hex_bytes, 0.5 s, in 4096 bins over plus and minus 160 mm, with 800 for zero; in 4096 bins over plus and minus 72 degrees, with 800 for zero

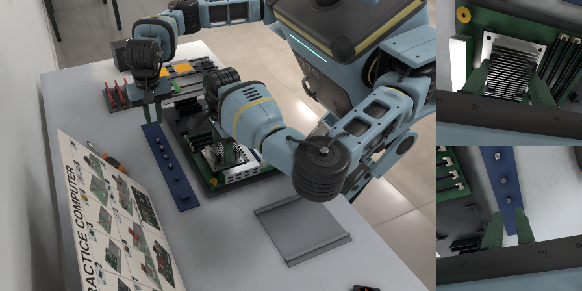R -195 641 835, 0 100 0, -92 0 -40, 20. L -1 669 731, -1 100 0, -40 0 91, 58. Base. Camera 732, -1 66 75, 100 2 0

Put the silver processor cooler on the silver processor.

800800800800800800D1E7F580B81280780A802976800800800
